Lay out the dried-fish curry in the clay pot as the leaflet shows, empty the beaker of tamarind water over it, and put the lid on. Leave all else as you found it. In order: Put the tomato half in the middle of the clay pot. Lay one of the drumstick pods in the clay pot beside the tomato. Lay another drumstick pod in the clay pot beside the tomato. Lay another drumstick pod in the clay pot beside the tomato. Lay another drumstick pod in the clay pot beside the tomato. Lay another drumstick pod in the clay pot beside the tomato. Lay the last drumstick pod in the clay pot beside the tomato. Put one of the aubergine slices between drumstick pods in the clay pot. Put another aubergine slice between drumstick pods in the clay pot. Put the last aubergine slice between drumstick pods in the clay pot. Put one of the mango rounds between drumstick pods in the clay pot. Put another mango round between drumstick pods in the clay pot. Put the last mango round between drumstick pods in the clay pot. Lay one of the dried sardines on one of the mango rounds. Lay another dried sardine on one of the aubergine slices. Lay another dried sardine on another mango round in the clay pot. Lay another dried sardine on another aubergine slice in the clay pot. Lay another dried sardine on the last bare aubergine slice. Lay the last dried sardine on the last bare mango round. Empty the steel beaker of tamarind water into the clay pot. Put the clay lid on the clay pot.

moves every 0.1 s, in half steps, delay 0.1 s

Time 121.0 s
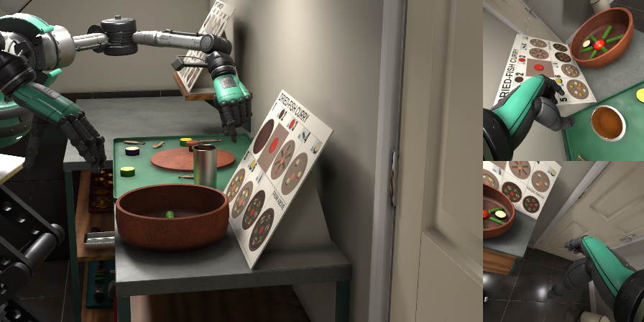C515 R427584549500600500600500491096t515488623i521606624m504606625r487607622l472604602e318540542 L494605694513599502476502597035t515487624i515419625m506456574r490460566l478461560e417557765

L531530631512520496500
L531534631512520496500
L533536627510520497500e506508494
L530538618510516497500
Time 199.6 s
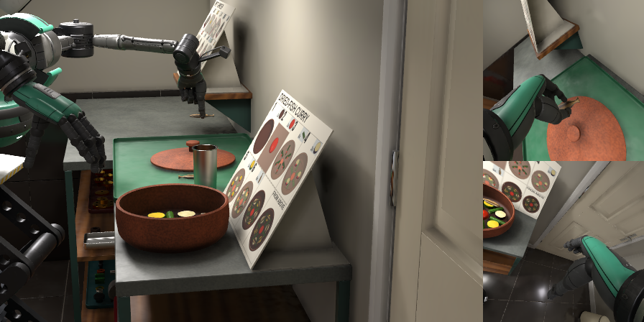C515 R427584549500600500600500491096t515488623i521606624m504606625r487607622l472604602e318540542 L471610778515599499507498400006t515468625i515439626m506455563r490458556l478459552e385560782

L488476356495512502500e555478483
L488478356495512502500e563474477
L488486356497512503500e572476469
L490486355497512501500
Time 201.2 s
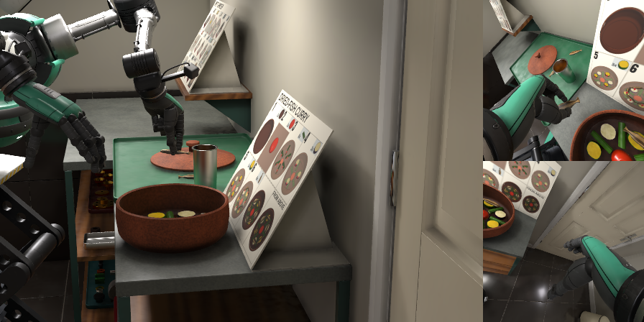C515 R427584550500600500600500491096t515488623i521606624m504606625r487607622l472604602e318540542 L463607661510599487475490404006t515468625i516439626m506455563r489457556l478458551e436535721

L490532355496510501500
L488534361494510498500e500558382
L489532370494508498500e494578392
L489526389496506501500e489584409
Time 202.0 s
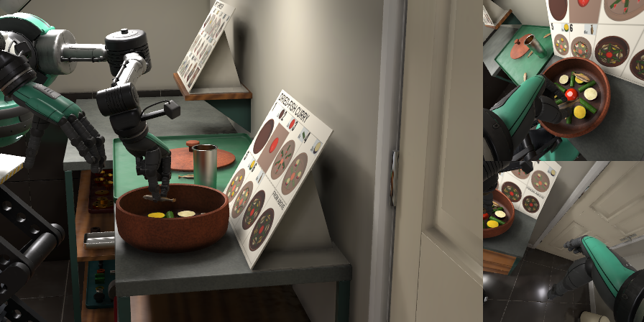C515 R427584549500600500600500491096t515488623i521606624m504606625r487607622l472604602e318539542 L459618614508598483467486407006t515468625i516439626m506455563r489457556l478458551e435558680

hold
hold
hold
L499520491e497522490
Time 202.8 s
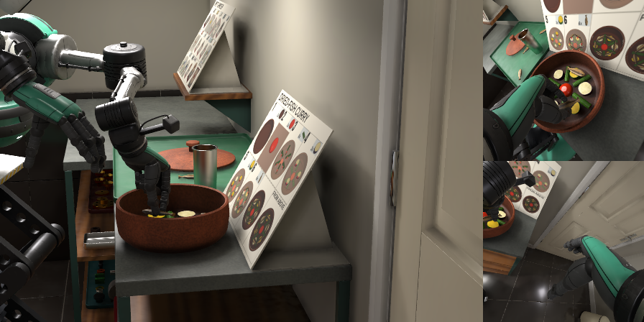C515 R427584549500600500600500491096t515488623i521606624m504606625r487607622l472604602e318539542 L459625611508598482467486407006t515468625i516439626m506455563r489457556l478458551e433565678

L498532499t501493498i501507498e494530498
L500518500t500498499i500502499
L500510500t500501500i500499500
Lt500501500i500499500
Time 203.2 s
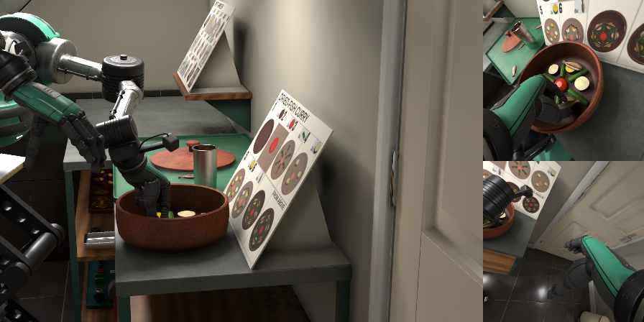C515 R427584549500600500600500491096t515488623i521606624m504606625r487607622l472604602e318539542 L459632611508598482467486407007t515469625i516439626m506455563r489457556l478458551e432571677

Lt500502500i500498500
Lt500502500i500498500
Lt500505500i499495500m500500502r500501502l500501501
Lt500505500i499495500r501503503
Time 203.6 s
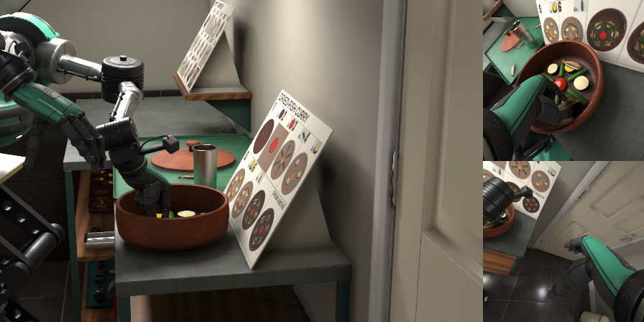C515 R427584549500600500600500491096t515488623i521606624m504606625r487607622l472604602e318539542 L459633611508598482467486407010t515471625i516436626m506455563r489457556l478458551e432571677

Lm500501507r500502506l501502505
Lt500501499m500501504r500501504l501501503
L499498502m500502505r500500503l501501506
Lm500501504r500499504
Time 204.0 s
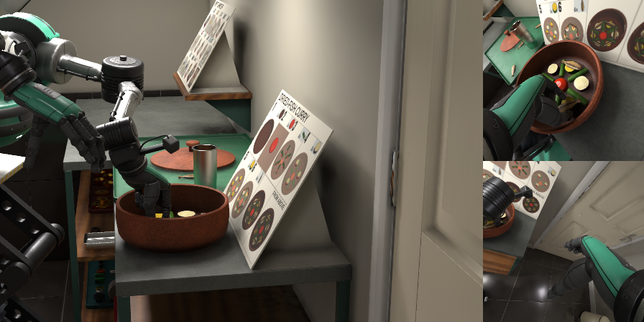C515 R427584549500600500600500491096t515488623i521606624m504606625r487607622l472604602e318539542 L459633611508598482467486407017t515475625i515431626m506456568r490460561l478460555e432571677

Ll501501504
Lm500500502r500500502l500500502
Lm500499502r500500502l500500501
hold
L500494500r500500501
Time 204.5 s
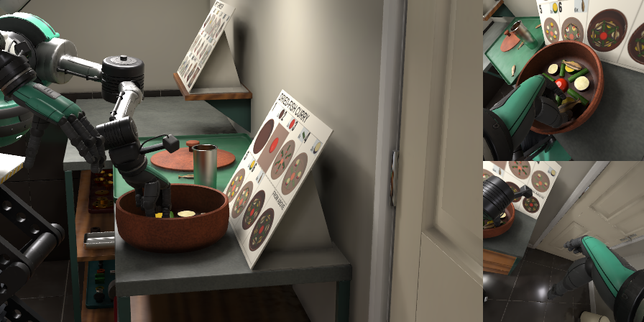C515 R427584549500600500600500491096t515488623i521606624m504606625r487607622l472604602e318539542 L459633611508598482467486407016t515475624i515431626m506457573r490460565l478461560e432571677

L500482500m500499501
L501470504
L503458510
L511452525502508501500t500502500i500498499
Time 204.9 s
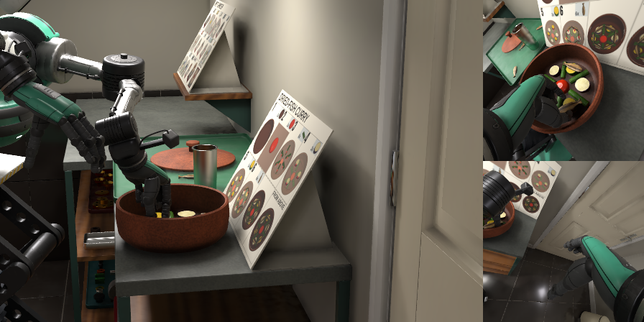C515 R427584549500600500600500491096t515488623i521606624m504606625r487607622l472604602e318539542 L459630611508598482466486407017t515475624i515431626m507456574r490460566l478461560e433569677

L521450545503522503500
L527452564504536506500i500498500
L532454574506548508500e531446595
L536456580508556509500e523432599
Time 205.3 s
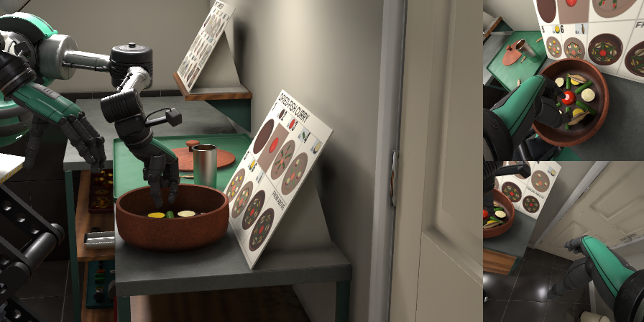C515 R427584549500600501600500491096t515488623i521606624m504606625r487607622l472604602e318539542 L462620619505598483454487412019t515477624i515429625m507456574r490460566l478461560e437564688

L537456582510562508500e514438602
L536458582513566506500e504454605
L534462579513570506500
L533466577513570506500
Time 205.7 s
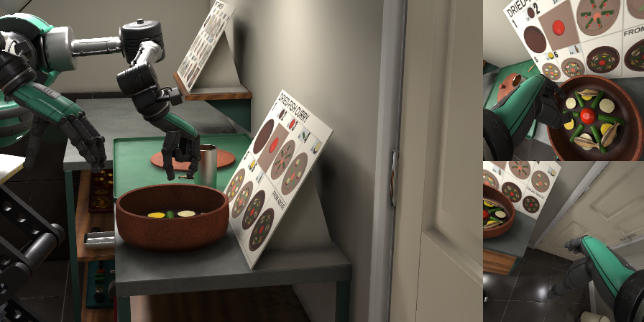C515 R427584549500600500600500491096t515488623i521606624m504606625r487607622l472604602e318539542 L469611635494599489422489438020t515477624i515429626m507456574r490460566l478461560e441552709

L531472576511570504500
L532476574512570502500
L530480574513570500500
L529482571513570498500
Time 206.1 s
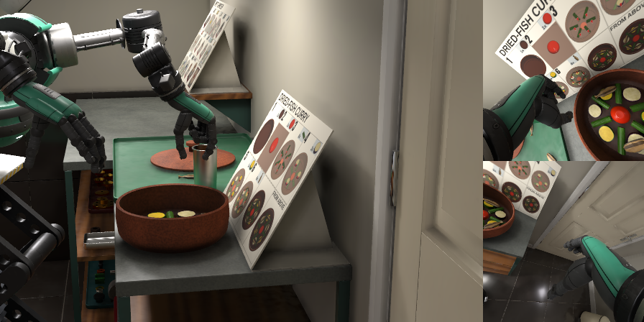C515 R427584549500600500600500491096t515488623i521606624m504606625r487607622l472604602e318539542 L476605651490599502402490482020t515477624i515429626m507456574r490460566l478461560e438549729

L527486570511570498500
L527490568510568495500
L525494568508566494500
L524496565508564494500
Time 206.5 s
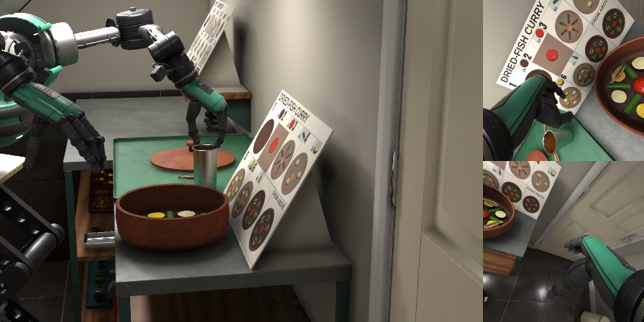C515 R427584549500600501600500491096t515488623i521606624m504606625r487607622l472604602e318539542 L482602666496599514405492529020t515477624i515429626m507456574r490460566l478461560e430550747

L523498563506562494500
L522500560506558494500
L520504560504556493500e459510545
L520504558503554492500
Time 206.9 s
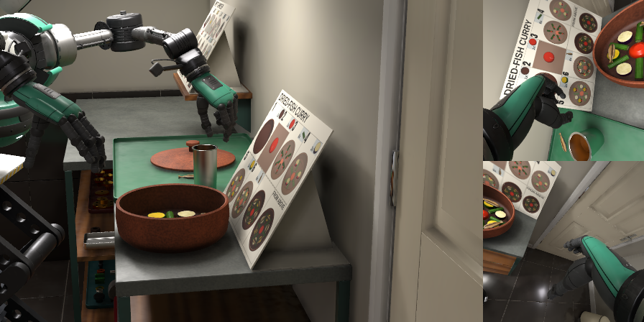C515 R427584549500600500600500491096t515488623i521606624m504606625r487607622l472604602e318539542 L487601680509598519425494566020t515477624i515429626m507456574r490460566l478461560e422553760

L521504556503552492500
L518508553503550492500
L518510553501548492500
L518512553501546492500
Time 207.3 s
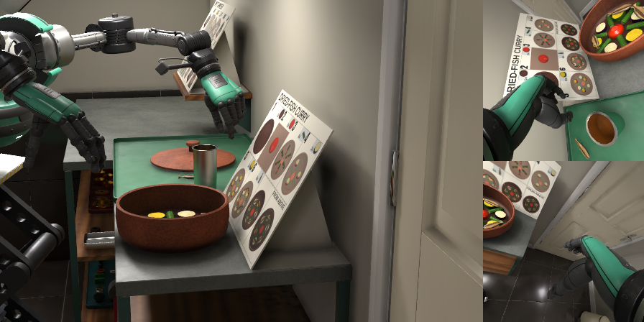C515 R427584549500600500600500491096t515488623i521606624m504606625r487607622l472604602e318539542 L491602691521597516453496588020t515477624i515429626m507456574r490460566l478461560e415556766

L521512551501546492500
L521512551501546492500
L520514553498546493500
L520518558498546493500
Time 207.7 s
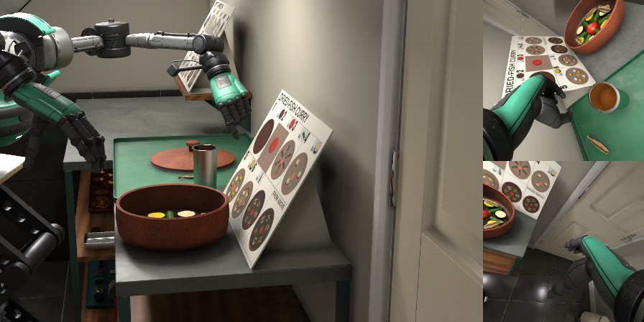C515 R427584549500600500600500491096t515488623i521606624m504606625r487607622l472604602e318539542 L496605701531595508483497599020t515477624i515429626m507456574r490460566l478461560e412559769

L522520560496548492500
L525526563496550492500e517512487
L526530566496550492500
L528536567496550492500
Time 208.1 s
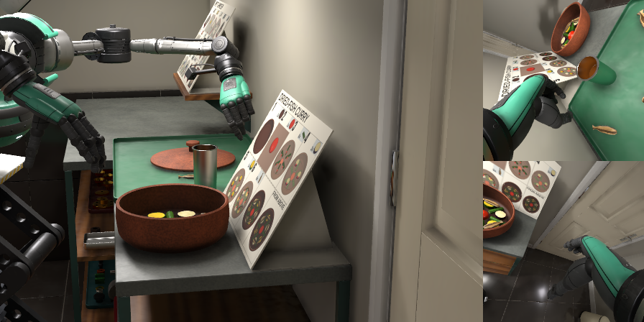C515 R427584549500600500600500491096t515488623i521606624m504606625r487607622l472604602e318539542 L500609713536593495516499599020t515477624i515429626m507456574r490460566l478461560e413563768

L526544566496550492500
L524550555496546492500
L517552537496538494500
L510542520497524497500
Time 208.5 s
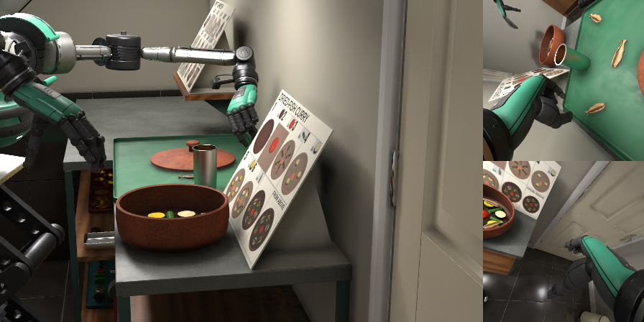C515 R427584549500600500600500491096t515488623i521606624m504606625r487607622l472604602e318540542 L505618726537591480548500588020t515477624i515429626m507456574r490460566l478461560e421567761

L504522508501512498500
hold
hold
hold
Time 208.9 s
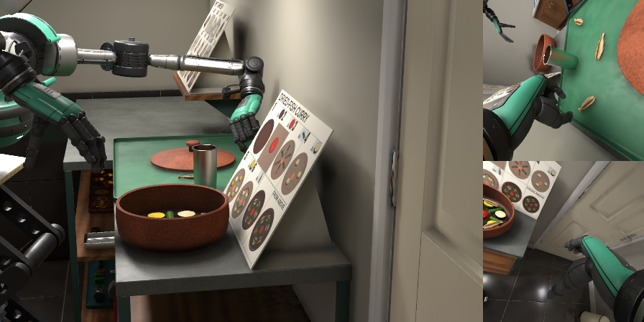C515 R427584549500600500600500491096t515488623i521606624m504606625r487607622l472604602e318540542 L506623728536590474558500581020t515477624i515429626m507456574r490460566l478461560e425570755

hold
L500518500
L500536500
L500552500
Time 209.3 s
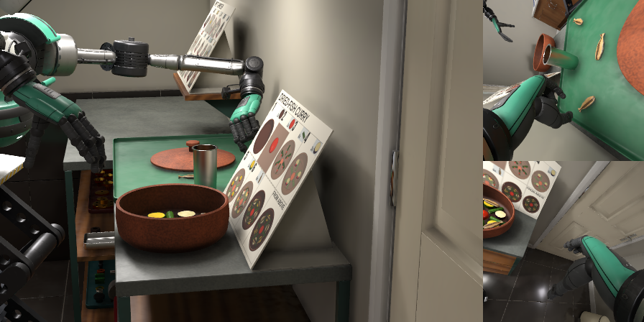C515 R427584549500600500600500491096t515488623i521606624m504606625r487607622l472604602e318539542 L506624728536590475558500582020t515477624i515429626m507456574r490460566l478461560e425570755

L499556502
L499552502
L500542500t500497500i500504500e506512487
L500530500t500495500i500506500e506506489
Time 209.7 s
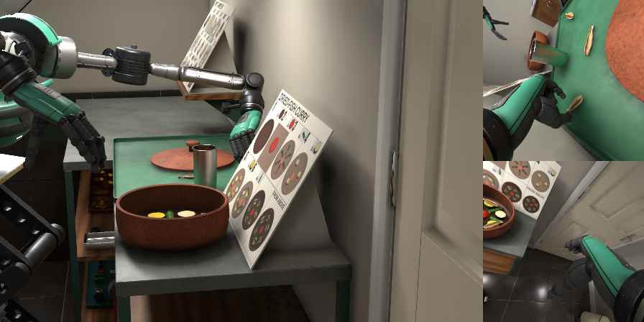C515 R427584549500600500600500491096t515488623i521606624m504606625r487607622l472604602e318540542 L506635728535590475558500582020t515477624i515429626m507456574r490460566l478461560e426575752

L500524500i500506500
Lt500496500i500506500
Lt500497500i500506500
L500504500t500496500i501507499
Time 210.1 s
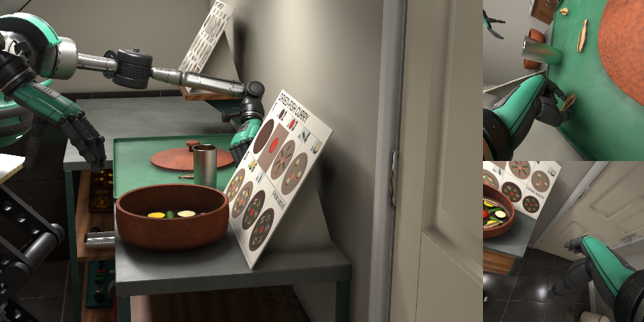C515 R427584549500600500600500491096t515488623i521606624m504606625r487607622l472604602e318539542 L506640728536590475558500582012t515472624i515434626m507456574r490460566l478461560e427576750

Lt500496500i501508499
Lt500496500
L499504502t501497499
Lt501493498i501509497m500500497r500500497l501500497
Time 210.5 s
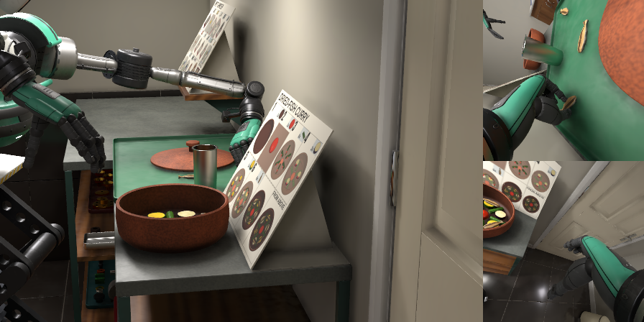C515 R427584549500600500600500491096t515488623i521606624m504606625r487607622l472604602e318539542 L506640728536590475558500582008t515470625i515438626m507456574r490460566l478461560e427576750

Lt501492497
L499500502t501490498i502511497m500500497r500500497
L499488502m500500497r500500497l501500497
L499474502500498500500m500500497
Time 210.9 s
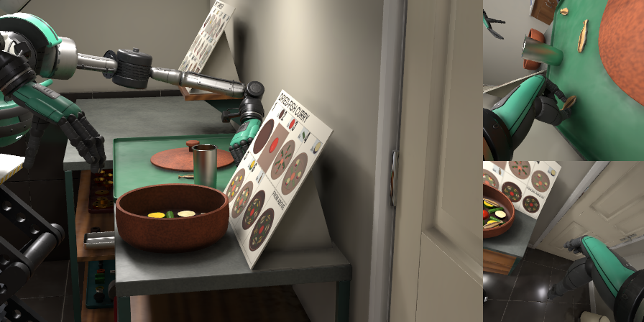C515 R427584549500600500600500491096t515488623i521606624m504606625r487607622l472604602e318539542 L506640728536590475558500582007t515469624i515439626m507456571r490460563l479461557e427576751

L501458498t501493498i501507498m500500497r500500497
L497446490500496500500t501495498i501505498m500500497r500499498l500499498
L494436481499490502500l500499499
L488430466497484501500
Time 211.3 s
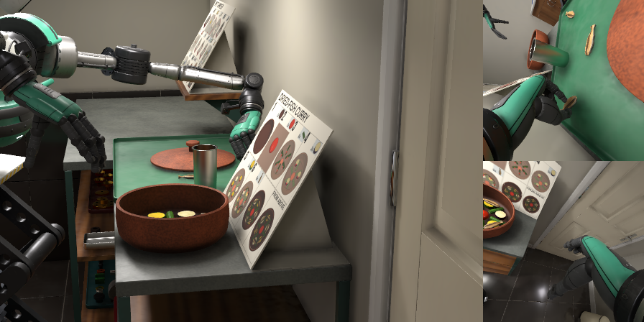C515 R427584550500600500600500491096t515488623i521606624m504606625r487607622l472604602e318539542 L506632727536590475557500582007t515470624i516440626m507456568r490460560l479460554e425573754

L481426449497480503500t500494499i500505499m500500501r500499500l500500501e466468543
L475426430495476502500e464468543
L471428412495472502500e462474538
L467436400495468502500e468478531
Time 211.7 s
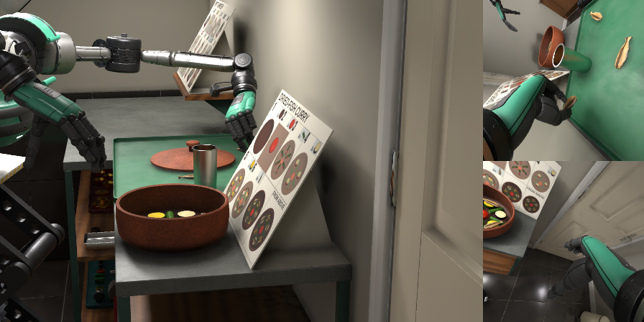C515 R427584550500600500600500491096t515488623i521606624m504606625r487607622l472604602e318539542 L503618718538590479545502589007t515470624i515439626m507456567r490459560l479460554e419567763

L464440395493466502500t501493498i501507498e475478523
L464452395493464502500t501492498i501508498m500500499l500500499
L467456398494464500500t501491498i501509497m500500498r499500499
L468466402494466500500i502510497m500500497r499499498l500499498
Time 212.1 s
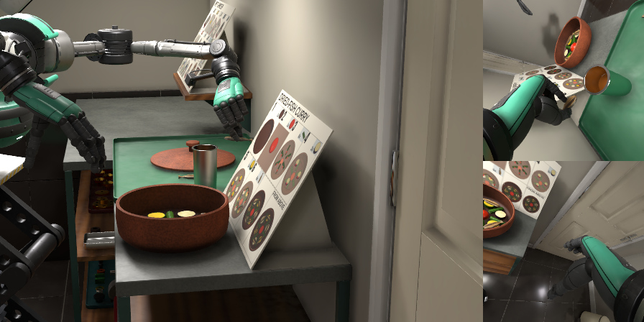C515 R427584549500600500600500491096t515488623i521606624m504606625r487607622l472604602e318540542 L497606697541590485523506597007t515469624i515439626m507456567r490458560l479460554e413563768

L470472407494468500500t501490498r500499498
L473480413494470500500t501490497m500499498r500499498l500499498e515476488
L475486420494472500500t501491498i501508498
L475490424494474500500i501509497
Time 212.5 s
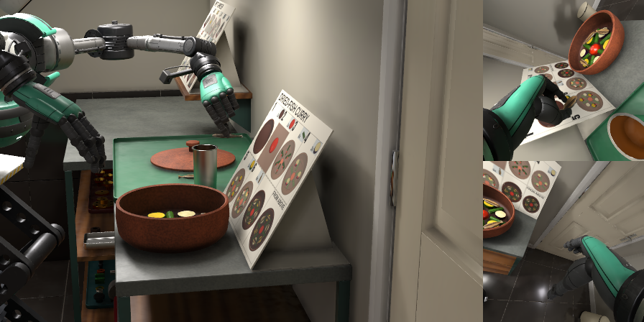C515 R427584549500600500600500491096t515488623i521606624m504606625r487607622l472604602e318540542 L491600678544589491500510600007t515469625i516440626m507455564r490457557l478459552e415559767

L476492426494474498500i501508498
L476496428496474499500t499497499i500503499m500501500l501500500
L476498428496474499500t499499500i500502500
L477504425496474499500t499501502i500499502m499502510r500502509l501503508
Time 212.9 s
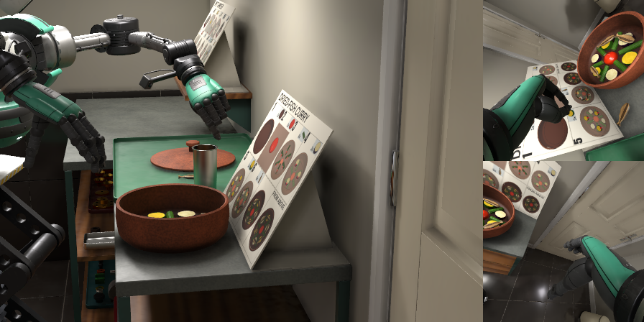C515 R427584549500600500600500491096t515488623i521606624m504606625r487607622l472604602e318540542 L486598663545589496483514598000t516462623i517448624m507455564r490457557l478458551e420555761

L475508420496474499500t500500502i500499502
L474512415494472498500t500498501i500502501e549504432
L481510439495480496500t500495500m500499503
Lt500496499i500504499m500499501
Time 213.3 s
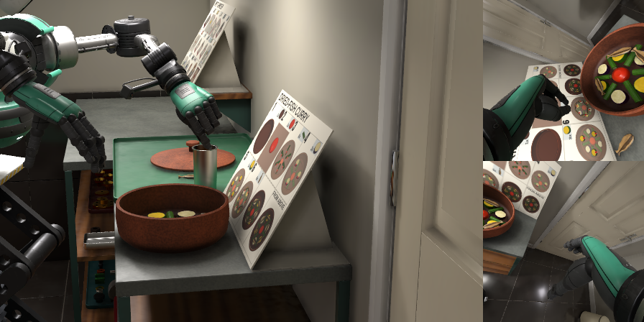C515 R427584549500600500600500491096t515488623i521606624m504606625r487607622l472604602e318540542 L481600647546589502465516592000t515462625i517447626m506457573r490459565l479461559e429555750

L499500497t500491497i501508497m500500498r500500498l500499498
Lt500494498i501506498m500500497r500500497l501500497
Lm500500497r500500497l501500497
Lm500500497r500500497l500499498
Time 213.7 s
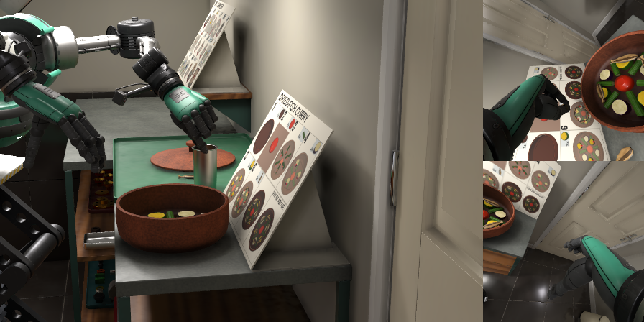C515 R427584550500600500600500491096t515488623i521606624m504606625r487607622l472604602e318540542 L480600644547588502462518591000t515459624i517449625m506457572r490459564l479461558e431556747

L499502504t501496499l500499499
L499516521501496504500t500502499i500498500m500500499r500499500l500500501
L498534542503490510500t500512500i499486501m500500503r500500502
L498556567504480518500t500517500i498480501m500500505l500501504
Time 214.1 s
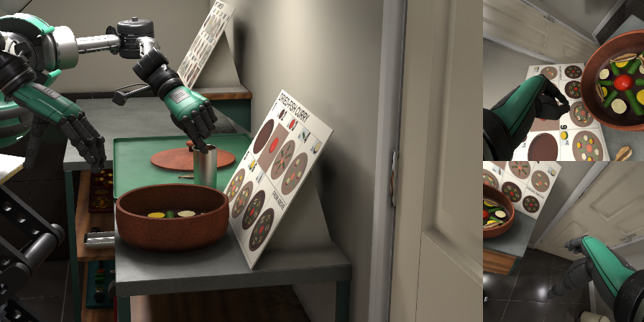C515 R427584549500600500600500491096t515488623i521606624m504606625r487607622l472604602e318540542 L480601645546589503461517590000t515460624i517448626m506456570r490459561l479460556e431556748

L499568584504474525500t500515500i499483500m500501503r500500502l500500502
L500576593505470529500m500500502r500500502l500500502
L501572591504472527500t500503500r500500502e471514536
L499560576504478520500
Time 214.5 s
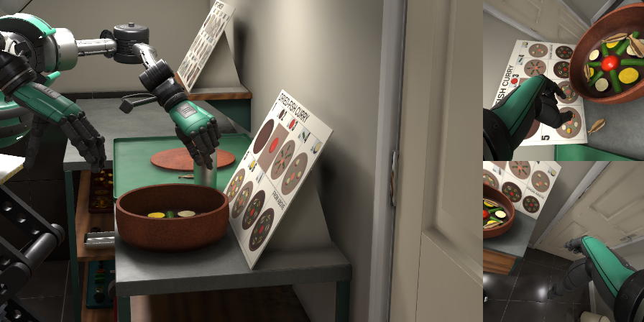C515 R427584549500600500600500491096t515488623i521606624m504606625r487607622l472604602e318540542 L479615661530595512445508583019t515477624i515429626m506457574r490459564l479461559e426561756

L500542555502486513500r500501501
L499522527i499500500
hold
hold
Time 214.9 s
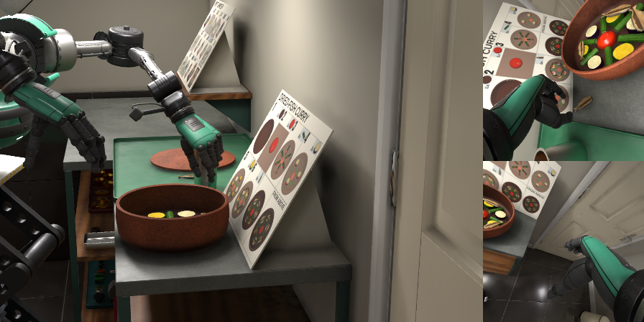C515 R427584550500600500600500491096t515488623i521606624m504606625r487607622l472604602e318540542 L479624673519597515436500576021t515478624i515428626m506457574r490460566l478461560e421563761

L500500500500498500500
L500500500
L500500500500500500500
hold
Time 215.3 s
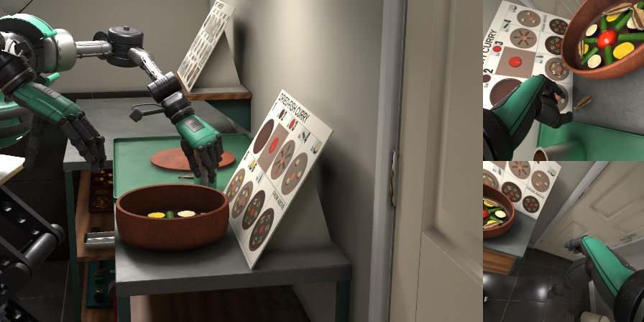C515 R427584549500600500600500491096t515488623i521606624m504606625r487607622l472604602e318540542 L479625673518597515435500576021t515478624i515428626m506457574r490460566l479461560e421563761

hold
L498524495
L497548490
L495564490
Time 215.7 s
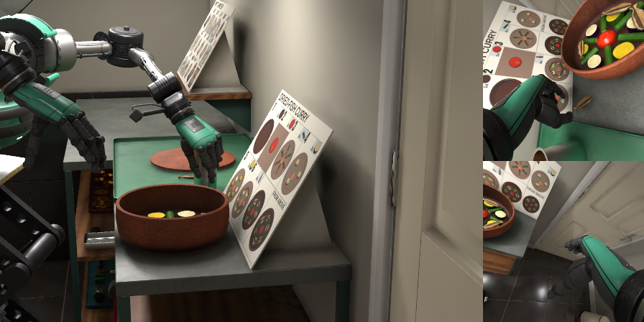C515 R427584549500600500600500491096t515488623i521606624m504606625r487607622l472604602e318540542 L478628672518597516435500576021t515478624i515428626m506457574r490460566l479461560e422565760

L498560493t500497500i500504500
L499550496t500495500i500506500
L499536497t500495500i500507500e504510493
L499518502t500496500i500507500
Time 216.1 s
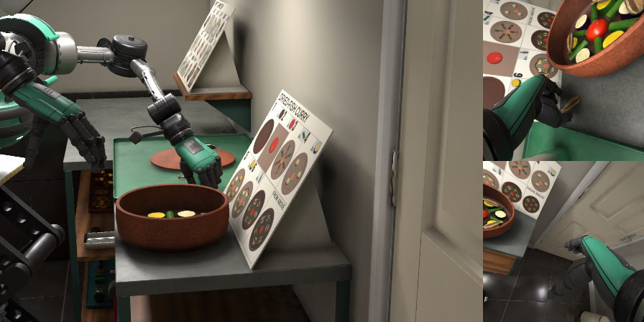C515 R427584549500600500600500491096t515488623i521606624m504606625r487607622l472604602e318540542 L478638671518597516435500576017t515475624i515431626m506457574r490460566l479461560e423569758

Lt500496500i501507500
L499502502t500496500i501507500
Lt500496500i501508499
Lt500499500i501505499
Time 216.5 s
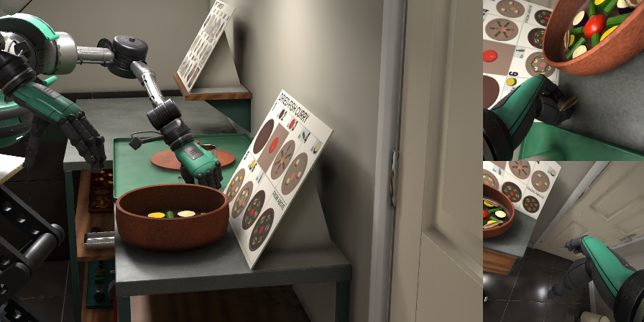C515 R427584549500600500600500491096t515488623i521606624m504606625r487607622l472604602e318540542 L478640671519597516435500576009t515471624i515438627m506457574r490460566l479461560e423569758

Lt500495498i501508497m500500499r500500499l500500499
Lt501491497i502512496m500500497r500500497l501500497
L497496501i502510497
L500486500m500500497r500500497l501499497
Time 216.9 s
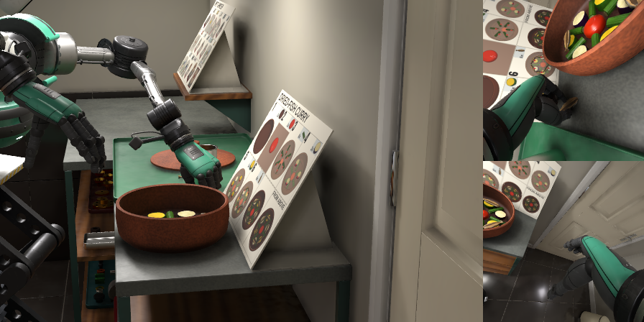C515 R427584549500600500600500491096t515488623i521606624m504606625r487607622l472604602e318540542 L478640671519597516435500576007t515470624i516440626m506456573r490460564l479461558e423569758

L501470498i501509497m500500497r500500497l501499497
L501456498m500500497
L500442494m500500497r500500497l500500498
L498430487499500497500
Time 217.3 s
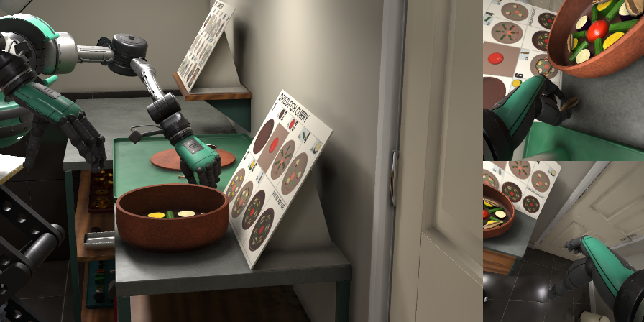C515 R427584549500600500600500491096t515488623i521606624m504606625r487607622l472604602e318540542 L478635671519597515435500576007t515470624i516441626m506456570r490460561l479460555e423567758

L495424466495500496500t501490498i501508498m500500497r500499497l500500498
L492426444493500496500t500498500i501502500m500500497l500499498e522474474
L489436414492500493500t499505502i499495502m500500507r500500507l500501506e538478452
L487450390491500490500t499501502i500499502l500501507e549488430
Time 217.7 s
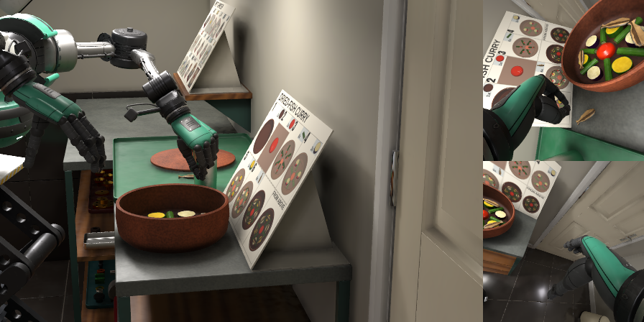C515 R427584550500600500600500491096t515488623i521606624m504606625r487607622l472604602e318540542 L477621665521597513435504576000t516462622i517449624m506456566r490459558l479460552e425563757

L486472398492500493500e545498431
L492488442495500496500t500496500i500504500
Lt500495500
Lt500495500
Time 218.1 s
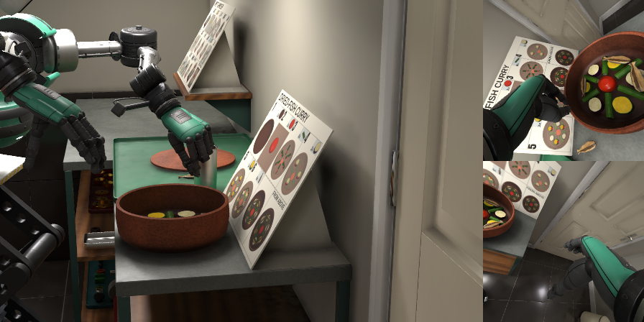C515 R427584549500600500600500491096t515488623i521606624m504606625r487607622l472604602e318540542 L475614646525596508436510576000t515463624i517447626m506456574r490460566l479461559e433561745

Lt500499500i500499500
L502504513499500502500t500506500i499489501
L504512533500498506500t500512500i498484501
L507522561498496512500t500516500i499483500
